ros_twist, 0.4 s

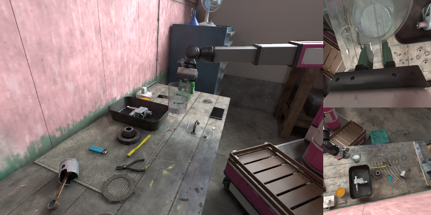R 722 -376 692, 37 37 -85, 71 -71 0, 22. Camera 1130 352 997, -34 -83 -45, -93 35 5

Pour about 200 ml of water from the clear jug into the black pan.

twist: {linear: {x: 0.069, y: -0.201, z: -0.007}, angular: {x: 0.01, y: 0.01, z: 0.03}}
gripper: {position: 0.000}
